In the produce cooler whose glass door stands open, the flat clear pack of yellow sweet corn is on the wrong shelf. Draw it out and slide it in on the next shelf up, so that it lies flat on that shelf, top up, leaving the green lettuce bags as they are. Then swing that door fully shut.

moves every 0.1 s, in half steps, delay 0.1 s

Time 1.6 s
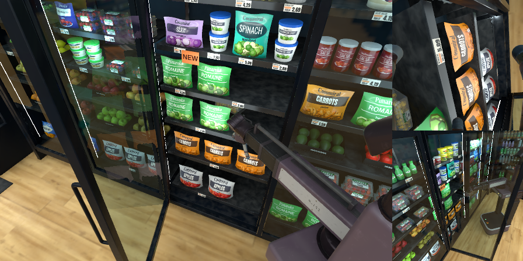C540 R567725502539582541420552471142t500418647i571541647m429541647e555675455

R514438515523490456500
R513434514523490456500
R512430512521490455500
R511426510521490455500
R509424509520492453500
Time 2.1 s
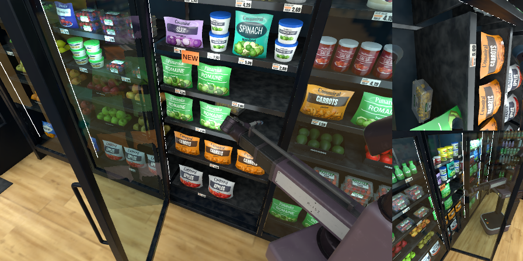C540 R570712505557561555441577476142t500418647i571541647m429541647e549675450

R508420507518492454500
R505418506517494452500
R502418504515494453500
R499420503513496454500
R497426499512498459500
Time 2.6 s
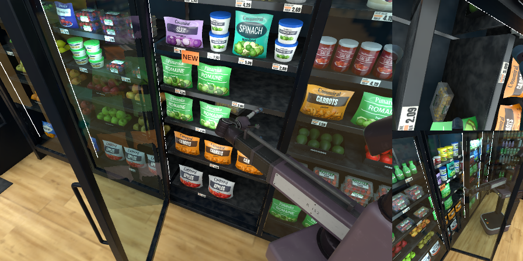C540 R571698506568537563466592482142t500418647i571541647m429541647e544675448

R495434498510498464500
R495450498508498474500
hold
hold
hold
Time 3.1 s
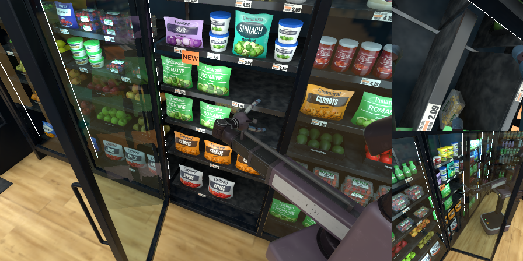C540 R570687506573520565485598487142t500418647i571541647m429541647e541675446

hold
hold
hold
R500504500
R500512500e500514500
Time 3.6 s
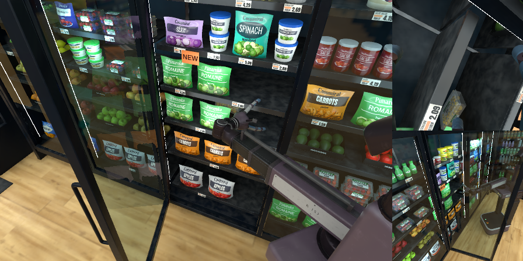C540 R570686506573519565486598487142t500418647i571541647m429541647e541675446

R500526500e500528500
R500542500e500542500
R500558500e501552502
R500570500e501558502
R500572500e501562502
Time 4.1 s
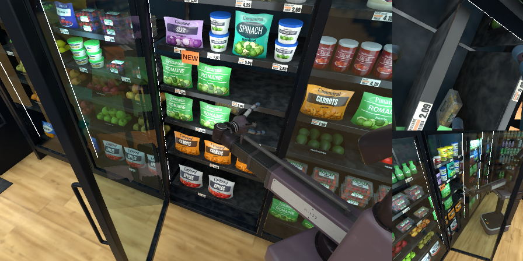C540 R570695506573520565485598487142t500418647i571541647m429541647e541682446

R500572500e501562502
R500572500e501562502
R500568500e501562502
R500566500e501562502
R500566500e501562502
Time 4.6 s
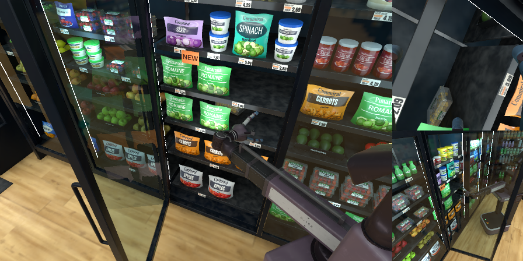C540 R570708506573521565484598486142t500418647i571541647m429541647e541695446

R500568500e501562502
R500568500e501562502
R500568500e501562502
R500568500e501562502
R500566500e501562502
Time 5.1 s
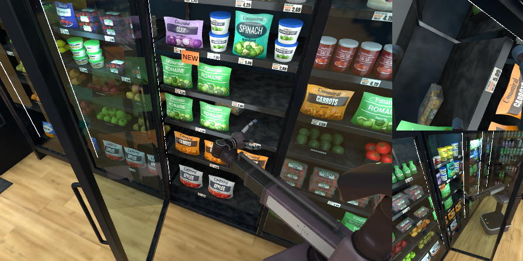C540 R570720506573521565484598486142t500418647i571541647m429541647e541707446

R500558500e500562500
R500546500e500554500
R500530500e500538500
hold
hold
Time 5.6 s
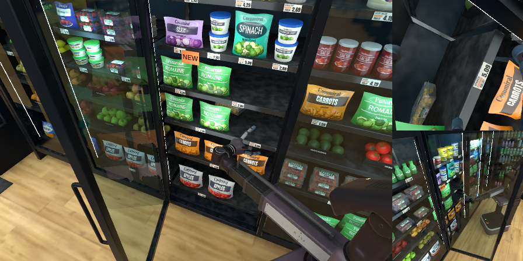C540 R570729506573519566486598487142t500418647i571541647m429541647e541717446

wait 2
Rt500501501
Rt500521507i493497504m507496504
Rt500554510i473487509m526485509
Rt500582500i452476509m546473509
Rt500595474i452476505m546473505
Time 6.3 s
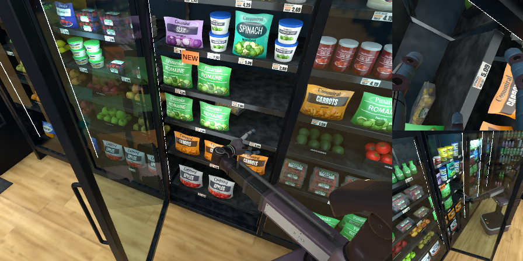C540 R570729506573519566486598487081t500468657i549530655m451528655e541717446

Rt500564474i468484501m531481501
Rm514491499
Rt500506496
Rt500497503i495497496m505497496
Rt500488508i494494484m507496484
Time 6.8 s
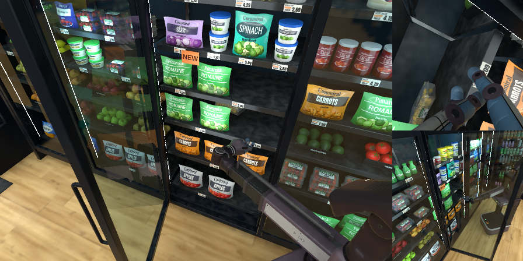C540 R570729506573519566486598487031t500530633i516514655m482509655e541717446

Rt500476513i498495465m504498465
Rt500473512i504498458m498502458
Rt500483506i506502471m495504472
Rt500488505i501503485m499504485
Rt500494502i503502495m497502495
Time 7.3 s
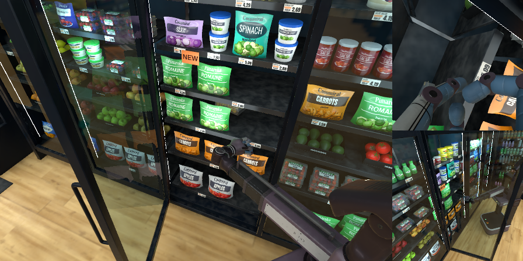C540 R570729506573519566486598487009t500504646i515508612m486508612e541717446

Rt500496501i502501496m498501496
R503500505
R508500527500496500500
R515500555500490500500
R522500587500482500500
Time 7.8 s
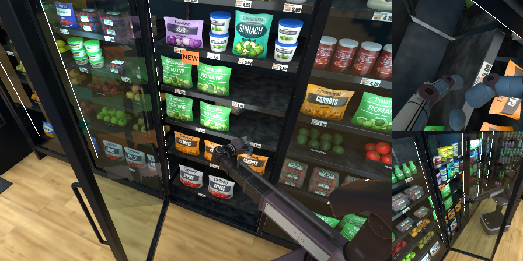C540 R571729510572519567486598487009t500500647i516509608m484509608e542717449

R526500610500478500500
R528500624500474500500
R528500633500474500500
R527498636500472500500
R528498637502472499500
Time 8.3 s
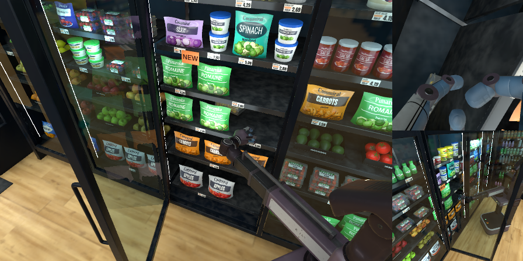C540 R576729533561519577488598485009t500500647i516509608m484509608e551717464

R526498638502470499500
R526498638500470500500
R521500638500468500500
R520500639500468500500
R514498637500468500500
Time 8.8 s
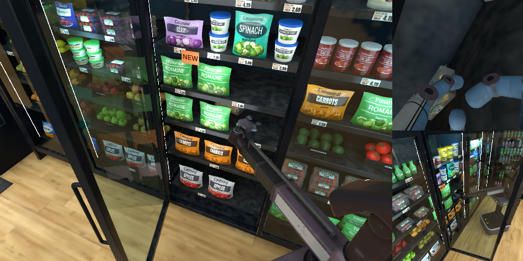C540 R580729561544519588491598483009t500500647i516509608m484509608e563717484

R508498633500468500500
R500498622500468500500
R492500608500470500500
R480500594500472500500
R470500581500474500500
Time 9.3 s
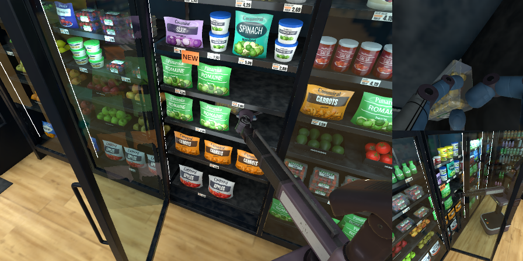C540 R580729585525519595495598481009t500500647i516509608m484509608e571717502

R460502570500474500500
R454502562500476500500
R449502551500478500500
R453502540500480500500
R465502525
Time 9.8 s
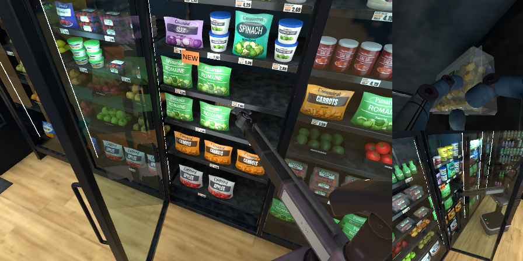C540 R570729597510520598498598480009t500500647i516509608m484509608e571717513

hold
hold
hold
hold
R500502500498500501500
R501514502494500501500
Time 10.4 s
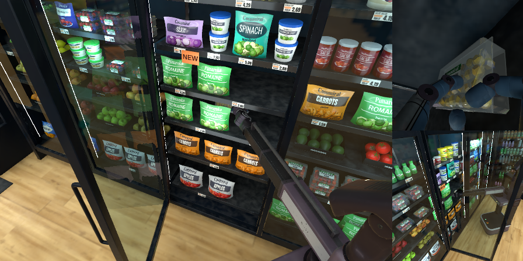C540 R568729598507520598499598480009t500500647i516509608m484509608e571717514

R502524504487500502500
R502532504483500501500
R501534502483500501500
R500526500
hold
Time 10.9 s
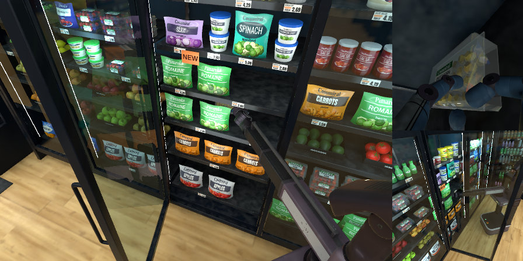C540 R568733599507527596498596473010t500499647i516509608m484509608e571717516

R500512504496500500500
R500508504
hold
Rt500508497
Rt500509496
Rt500510495
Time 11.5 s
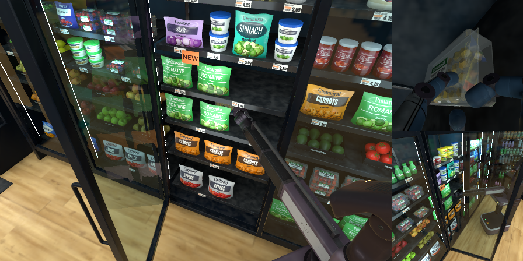C540 R568735598506530595498596471014t500493650i516509608m484509608e571717515

R502508508t500511495
R509508509498502501500t500512494
R519508511498506501500t500513494
R533508513498510501500
R549508514498514501500t500514493
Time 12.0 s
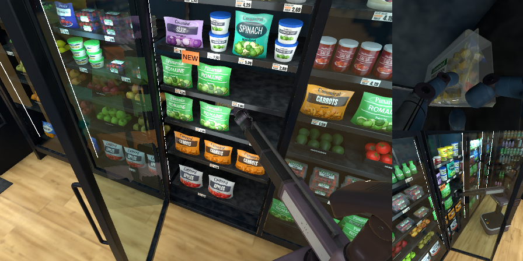C540 R569735598508530595497596471014t500493650i516509608m484509608e571717516

R566508513497518499500t500515492
R579506509497520499500t500516491
R588506503497522499500t500517491
R592508494498522501500t500518491
R585508484498520501500t500519490
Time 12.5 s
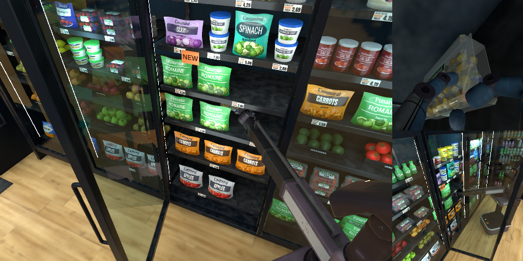C540 R583735599518530594495596471014t500493650i516509608m484509608e577717517

R579508476498520501500
R573508467498518501500t500521488
R567506459498516501500t500522487
R558508450498514501500t500523487
R549508444t500524486
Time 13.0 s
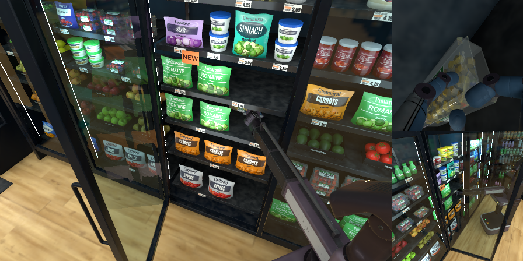C540 R596735593527529592492596472014t500493650i516509608m484509608e584717512

R538508435498508501500t500525485
R529508431t500526484
R518508425t500526483
R507508421t500527482
R494508418498500501500t500528481
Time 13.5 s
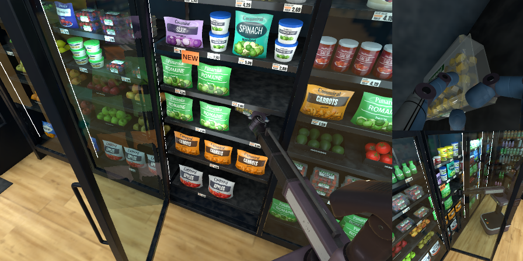C540 R601735580530529591491596472013t500493650i516509608m484509608e587717500

R483508417498498501500t500529481
R469508417498496501500t500529480
R460508420498494501500t500530479
R445508422498490501500t500531478
R437508428498488501500t500531477
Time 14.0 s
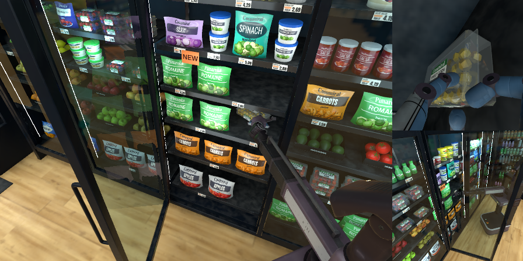C540 R595735564527529592492596472013t500494649i516509608m484509608e585717484

R426508433496486502500t500531477
R422510438496486502500t500531477
R416510445496486502500
R415510452496486502500t500531477
R418510462496486502500
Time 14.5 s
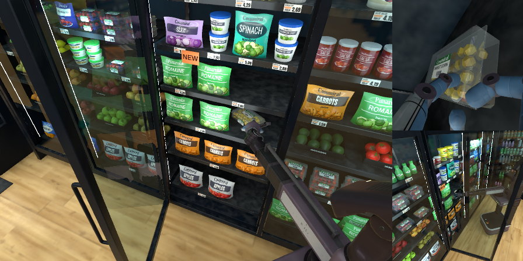C540 R581734553519529594495596471012t500495649i516509608m484509608e577717472

R426510471496488502500
R437510479496490502500t500531476
R448510485496492502500
R464510490
R476510496
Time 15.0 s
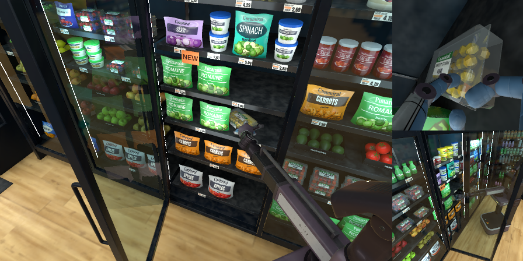C540 R571734548513529595497596471012t500496648i516509608m484509608e571717467

Rt500530477
hold
hold
hold
hold
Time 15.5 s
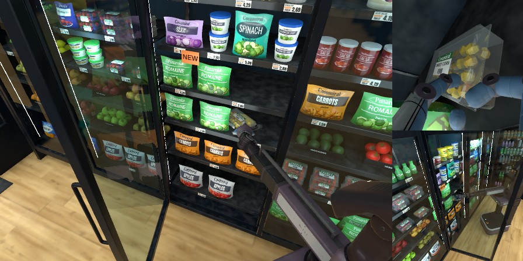C540 R569734548513529595497596471012t500496648i516509608m484509608e571717467

R503512507t500529477
R515512513
R531512519t500529478
R548512526496502502500
R566512533496504502500
R584514542496506502500t500527479
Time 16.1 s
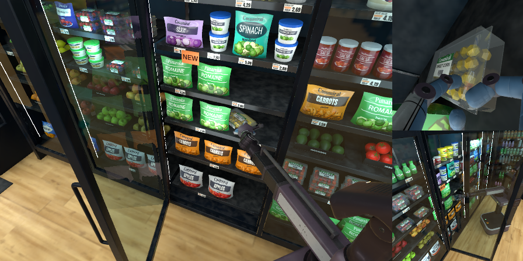C540 R573734549511529595497596472010t500498647i516509608m484509608e574717468

R593514547496508502500t500527480
R593514547t500526480
R588514545496508502500t500526481
R580514542496508500500t500525482
R566514537496508500500
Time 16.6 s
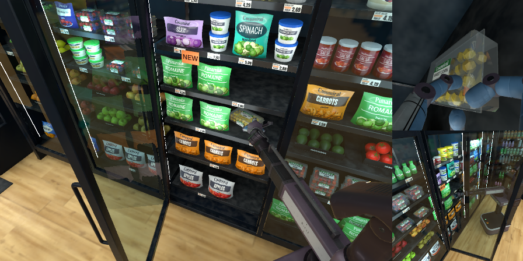C540 R588734556514529595496596472010t500499646i516509608m484509608e586717474

R556514533496508500500t500524483
R539508526498508501500
R525504519500506500500t500524484
R516502515502504499500t500523485
R512504512
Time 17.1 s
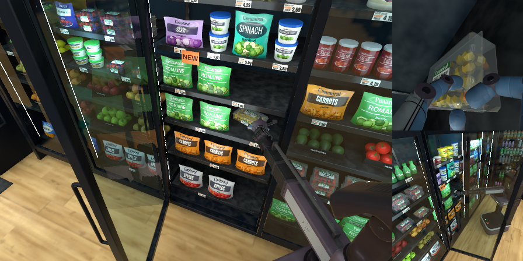C540 R594733559516527595496596473009t500501645i516509608m484509608e589717477

Rt500522486
hold
Rt500519488
Rt500518489
hold
Rt500517489
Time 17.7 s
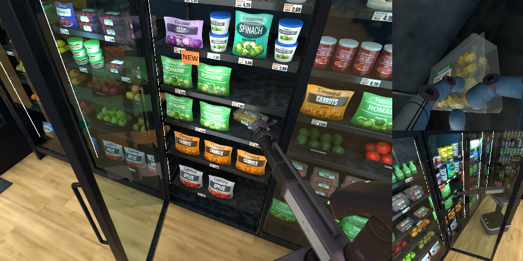C540 R594733559516527595496596473010t500502646i516509608m484509608e589717477

Rm507496503
hold
Rm507496502
Rm508496502
Rm508496502
Rm508496501
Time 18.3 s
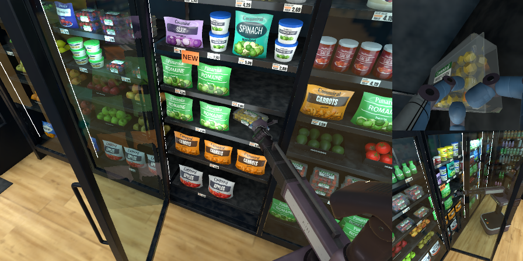C540 R594733559516527595496596473004t500502646i516509608m491505612e589717476

Rm508496501
Rm509498501
R507508510498502501500m509499500
Rm510500500
Rm511501498
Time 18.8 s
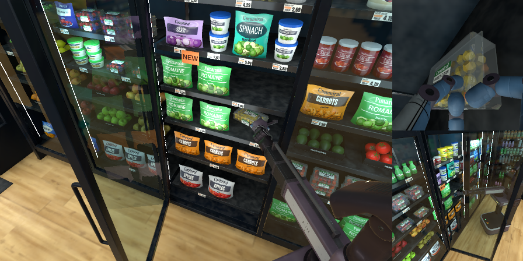C540 R594733559516527595496596473000t500500647i516509608m498499616e589717477

R507506510
hold
hold
R508496507504502498500
R507486506508502498500
R505476502514502498500
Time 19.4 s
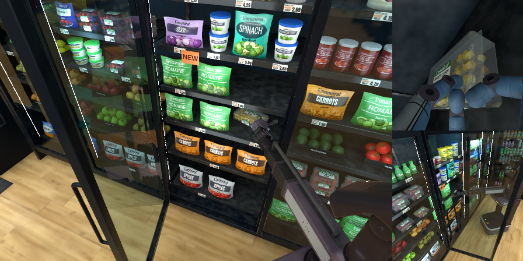C540 R594733559517526595495596474000t500501647i516509608m502499617e589717476

R504472498514500498500
R502478495t500511492m504502500
R500484496508500498500t500508494m504500498
hold
R500496500
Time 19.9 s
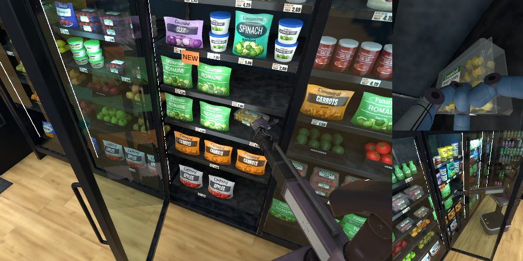C540 R595729559518519597496598481012t500514638i518510607m508501615e589717475

hold
R500500500500500500500t500497502m499500499
Rt500489507m478509494
Rm476508494
Rt500489506m481508495
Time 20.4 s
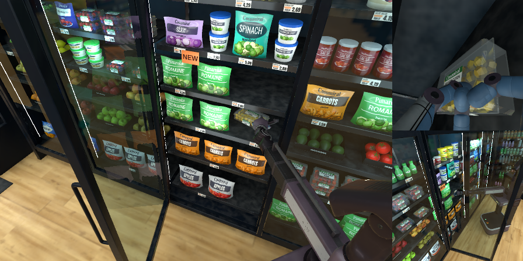C540 R595729559518519597497598481006t500508643i517510608m498505611e589717475

Rt500494503m491503499
R500500500m496501499
hold
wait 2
Ri496498502
Ri493496503
